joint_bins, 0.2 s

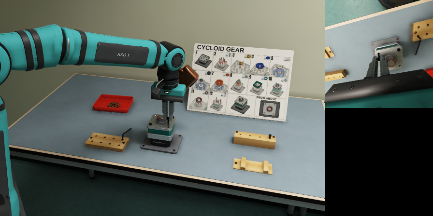R joints 43 3 105 0 73 -37, 505 -420 142, 0 0 -100, 11 99 0, 9. Camera -499 -557 749, 86 14 -49, 15 -99 -1

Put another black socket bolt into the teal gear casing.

128 128 129 128 126 128 0
